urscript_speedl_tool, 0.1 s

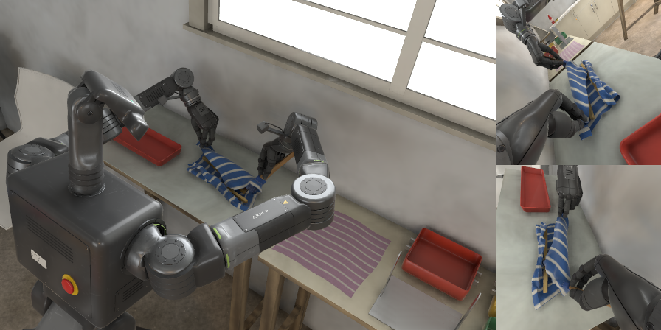R 113 891 1034, -20 93 -31, -24 26 93, 2, tips 17 35 124, 25 52 124, 6 53 125, -10 44 56, -22 41 51. L -89 922 1213, 5 100 -3, -75 6 65, 0, tips 13 -45 124, 25 -51 126, 7 -55 127, -10 -43 56, -22 -42 51. Base. Camera 1757, 4 64 77, 100 -7 0

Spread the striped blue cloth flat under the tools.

speedl(in_tool([-0.006, 0.004, 0.010, -0.17, 0.23, 0.22]), a=5) # right
rq_move(255) # right
set_thumb([0.000, 0.000, 0.000]) # right
set_index([0.000, 0.000, 0.000]) # right
set_middle([0.000, 0.000, 0.000]) # right
set_ring([0.000, 0.000, 0.000]) # right
set_little([0.000, 0.000, 0.000]) # right
speedl(in_tool([0.000, 0.000, 0.000, 0.00, 0.00, 0.00]), a=5) # left
rq_move(255) # left
set_thumb([0.000, 0.000, 0.000]) # left
set_index([0.000, 0.000, 0.000]) # left
set_middle([0.000, 0.000, 0.000]) # left
set_ring([0.000, 0.000, 0.000]) # left
set_little([0.000, 0.000, 0.000]) # left
set_base([0.000, 0.000, 0.00])
